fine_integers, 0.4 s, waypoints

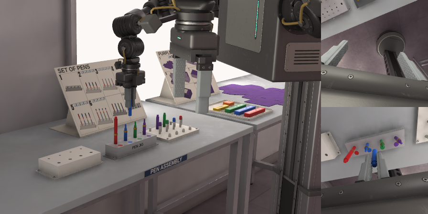R 330 -478 1036, 0 0 -100, -83 -55 0, 11. L 434 414 1271, 0 0 -100, 0 -100 0, 110. Base. Camera 730 1197 1465, -29 -93 -25, -96 29 3
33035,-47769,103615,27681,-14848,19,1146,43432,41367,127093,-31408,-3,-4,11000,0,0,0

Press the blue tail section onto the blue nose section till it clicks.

35008,-45744,101754,27684,-14846,9,45,43444,41370,127086,-31414,-4,-3,11000,14,-5,-1
